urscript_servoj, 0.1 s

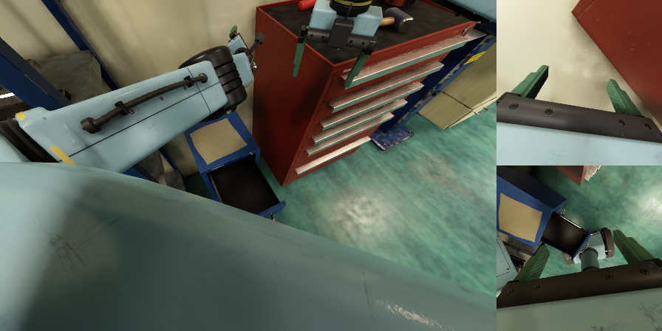R joints 97 10 -85 73 -85 98 -117, 499 -18 999, 0 0 -100, 0 -100 0, 110. L joints 80 -17 122 36 76 -24 115, 788 282 898, 94 33 -9, 11 -54 -83, 100. Torso joints 221. Camera 84 22 1237, 48 16 -87, 32 -95 0
servoj([1.7017, 0.1792, -1.4910, 1.2685, -1.4777, 1.7071, -2.0407]) # right
rq_move(0) # right
servoj([1.3881, -0.3001, 2.1327, 0.6286, 1.3218, -0.4136, 1.9993]) # left
rq_move(23) # left
set_torso([0.221])

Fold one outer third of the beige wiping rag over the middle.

servoj([1.6986, 0.1804, -1.4989, 1.2714, -1.4777, 1.6981, -2.0399]) # right
servoj([1.3815, -0.2908, 2.1447, 0.6077, 1.3349, -0.4195, 1.9724]) # left
set_torso([0.243])
